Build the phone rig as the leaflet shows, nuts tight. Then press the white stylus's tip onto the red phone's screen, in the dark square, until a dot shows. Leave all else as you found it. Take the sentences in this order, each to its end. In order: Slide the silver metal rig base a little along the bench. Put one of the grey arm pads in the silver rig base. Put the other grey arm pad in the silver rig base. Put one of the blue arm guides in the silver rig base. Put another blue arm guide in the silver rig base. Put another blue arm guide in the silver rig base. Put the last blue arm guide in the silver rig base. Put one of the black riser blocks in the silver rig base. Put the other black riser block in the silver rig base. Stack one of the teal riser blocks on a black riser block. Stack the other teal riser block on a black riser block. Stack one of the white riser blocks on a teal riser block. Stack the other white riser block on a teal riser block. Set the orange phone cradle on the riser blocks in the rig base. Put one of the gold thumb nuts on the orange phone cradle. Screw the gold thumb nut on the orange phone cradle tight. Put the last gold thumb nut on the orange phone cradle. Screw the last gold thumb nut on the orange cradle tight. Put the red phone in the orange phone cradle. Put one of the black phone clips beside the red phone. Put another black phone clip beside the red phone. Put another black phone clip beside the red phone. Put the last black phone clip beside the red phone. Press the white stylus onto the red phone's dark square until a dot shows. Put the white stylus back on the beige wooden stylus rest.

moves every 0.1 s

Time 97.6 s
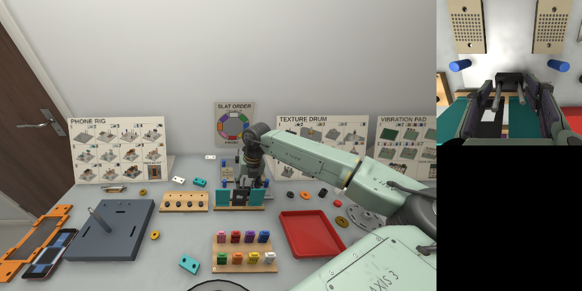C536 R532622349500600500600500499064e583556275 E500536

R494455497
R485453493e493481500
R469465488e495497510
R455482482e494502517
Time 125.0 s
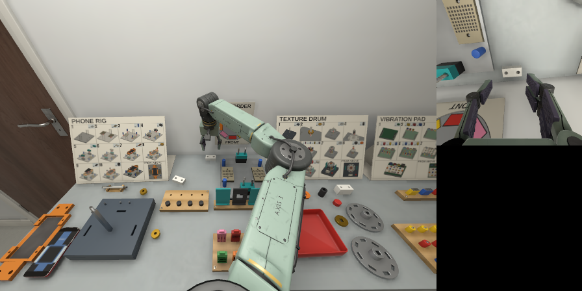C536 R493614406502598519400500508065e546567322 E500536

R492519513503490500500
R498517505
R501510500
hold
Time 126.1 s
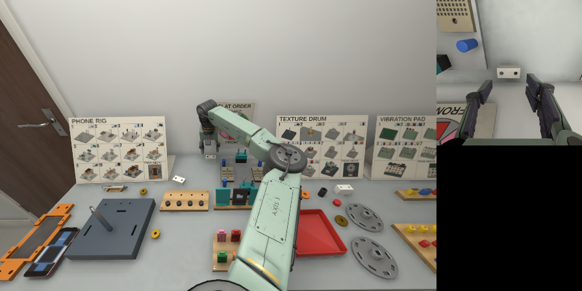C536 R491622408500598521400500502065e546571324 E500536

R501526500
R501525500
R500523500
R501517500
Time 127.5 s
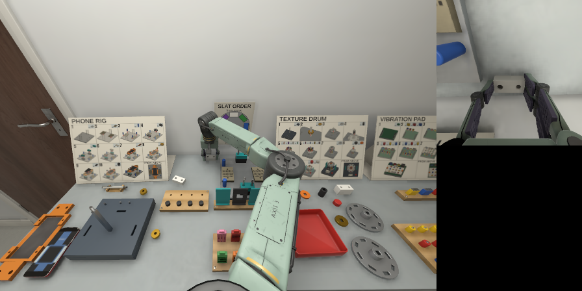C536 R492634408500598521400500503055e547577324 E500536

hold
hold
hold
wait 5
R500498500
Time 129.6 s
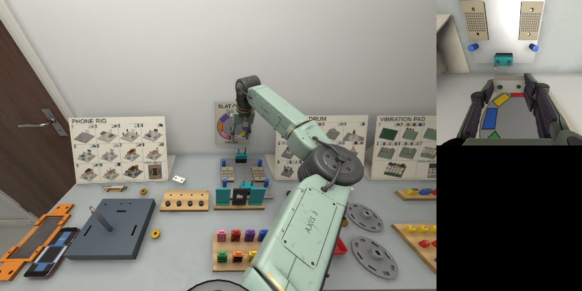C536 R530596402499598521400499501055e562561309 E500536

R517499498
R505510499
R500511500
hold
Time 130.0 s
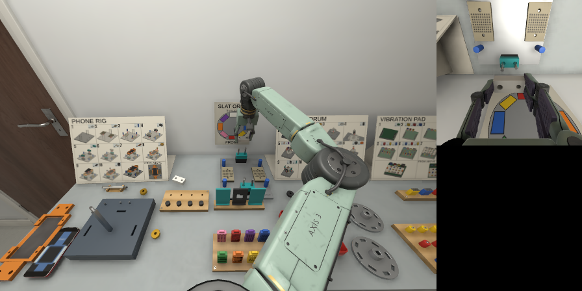C536 R532598402500598521400500501055e564562307 E500536

hold
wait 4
R499508497
R499517494
R500521494
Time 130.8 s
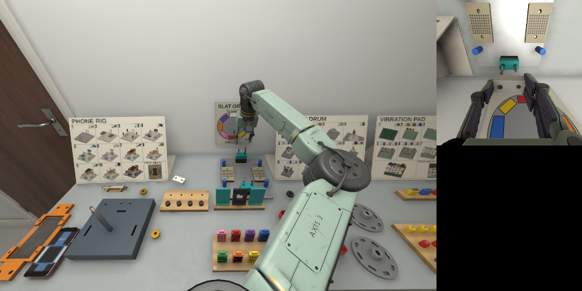C536 R532602401500598521400500501055e566563307 E500536

R500518496
R500515498
R499513499
R500513500
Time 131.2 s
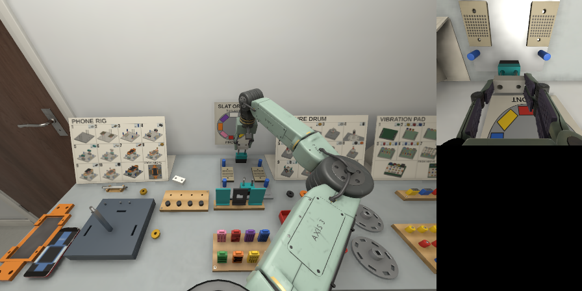C536 R532608400500598521400500501055e567567305 E500536

R500514500
R500517500
R500519500
R500517500
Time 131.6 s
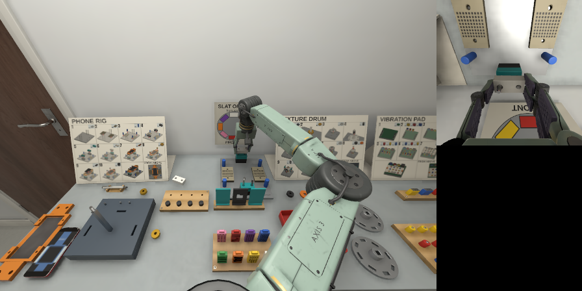C536 R532615400500598521400500501055e568570305 E500536

R500512500
R500507500
hold
R500502500
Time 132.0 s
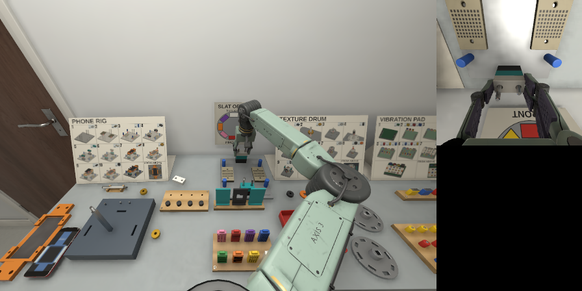C536 R532618400500598521400500501055e569571305 E500536

hold
R500502500500500500514
R500502500500500500509
hold
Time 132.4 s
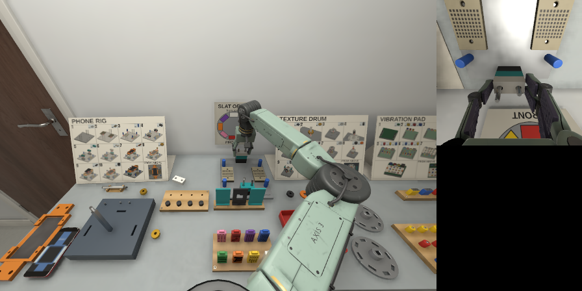C536 R532618400500598521400500501062e569572305 E500536

hold
hold
hold
R500490500
R499480500
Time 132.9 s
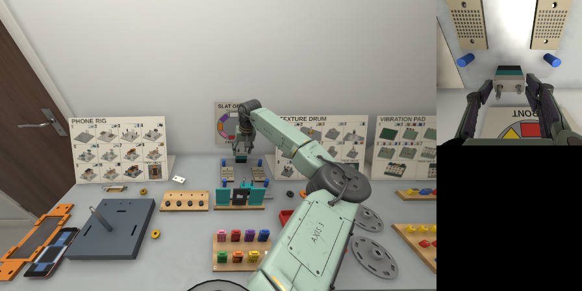C536 R532616400500598521400500501064e569571305 E500536

R497468499499502500500
R491465496499507500473
R474474490498520500500
R455490483496532501500
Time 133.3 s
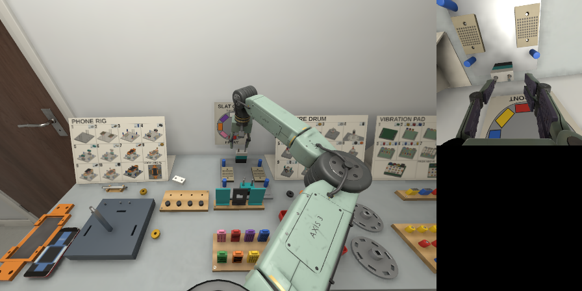C536 R525605397503598519402499520055e566564307 E500536

R444502478495540501500
R442507476495543502500
R441509475496545503500
R442510475496545503500e475500519
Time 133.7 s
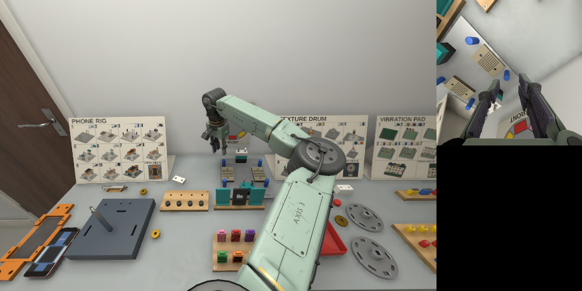C536 R501607387509599509431500572037e556560314 E500536

R441510475497545504500
R441509475497545505500
R440508475498545505500
R441509475499544505500
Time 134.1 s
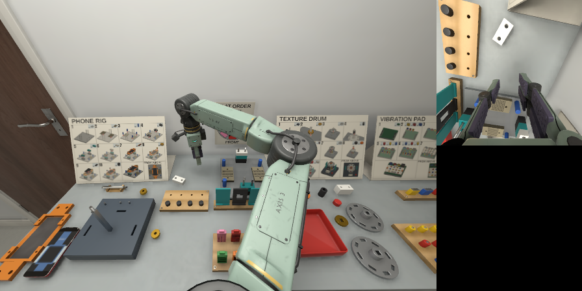C536 R476611377506600501487500599037e546559321 E500536

R446509478500541505500
R453509480500537505500
R464511485500528504500
R474514489500520503500
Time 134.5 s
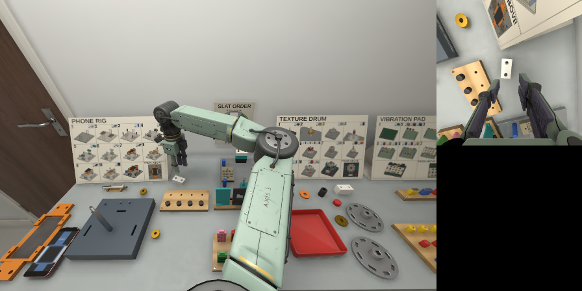C536 R459615369501600500533500594037e537559325 E500536

R488516496500510501500
R496515499
R500510500
hold
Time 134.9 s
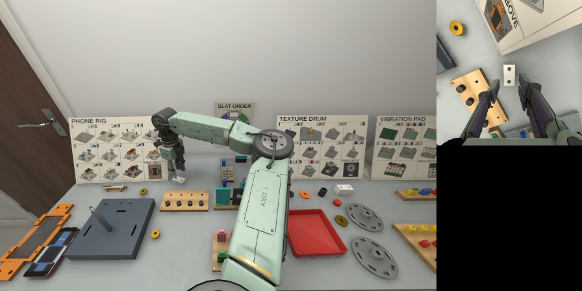C536 R457620369500600499539500592037e536561326 E500536

hold
hold
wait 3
R499509500
R498519500
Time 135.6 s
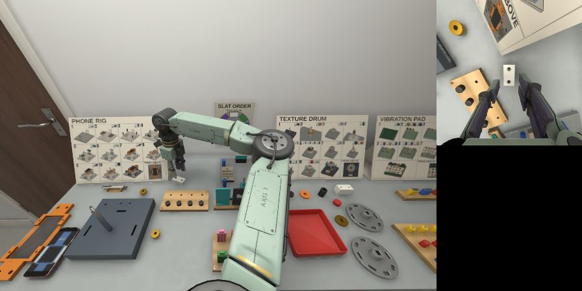C536 R457621369500600500539500592037e536562327 E500536

R498526500
R499525501
R499521501
R500517500
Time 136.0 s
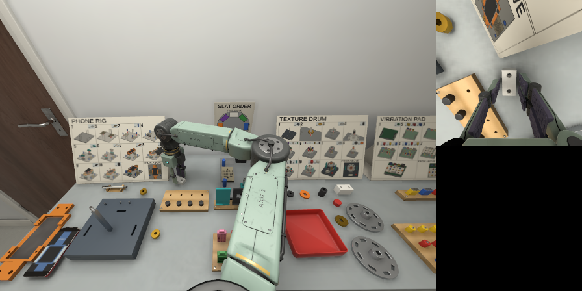C536 R456631369500600499538500592037e536567328 E500536

R500510500
hold
hold
hold
R500499500501500500481
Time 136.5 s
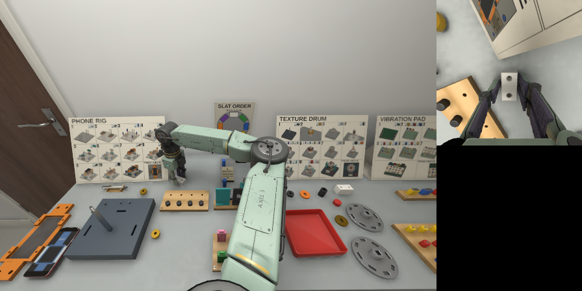C536 R456634369500600500538500592037e536568328 E500536

hold
R500500500
hold
hold
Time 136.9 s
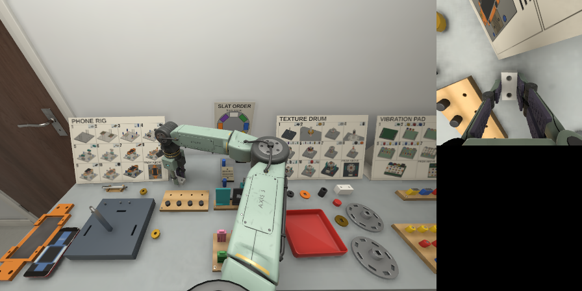C536 R456634369500600500538499592028e536568328 E500536

hold
hold
hold
hold
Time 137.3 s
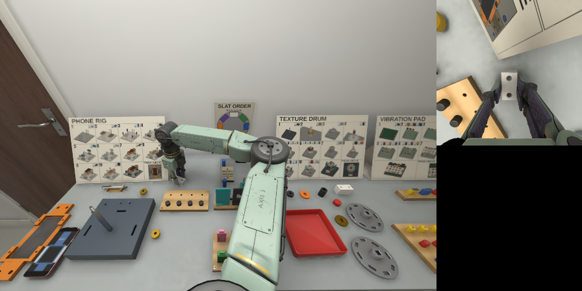C536 R456634369500600500538499592027e536568328 E500536

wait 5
R503495499
R507486498
R517476496500498501500
R533471492499495500500
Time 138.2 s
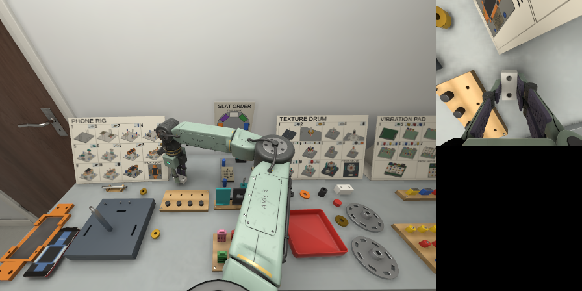C536 R458630368500600501538499592027e539565326 E500536

R547470490499493500500
R555471488499492500500
R558472487499492500500e544493467
R559473486499492499500
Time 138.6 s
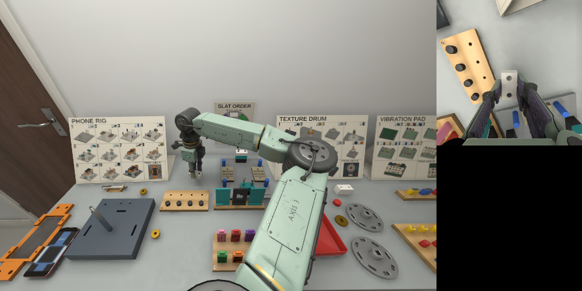C536 R480617363499600500528500596027e556560314 E500536

R559474486499491499500
R560473486500491499500
R559474486500491500500
R559473486499492500500
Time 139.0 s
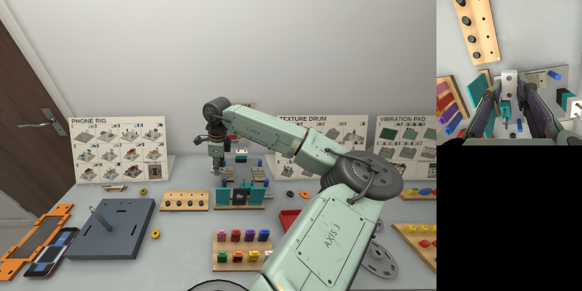C536 R504606357500600501516499599027e572558298 E500536

R558474486499492500500
R556476487499492499500e519484458
R551481488499492499500e514483462
R542488490499494499500
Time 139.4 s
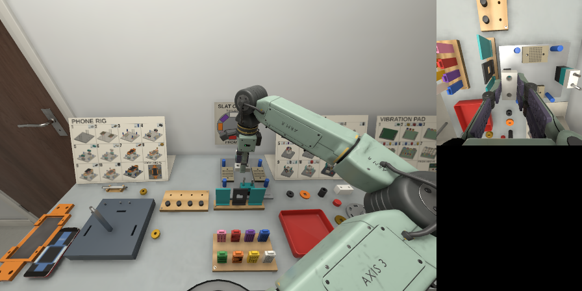C536 R527596352500600500504500600027e580554281 E500536

R527499494500496500500
R512510498
R502512500
hold
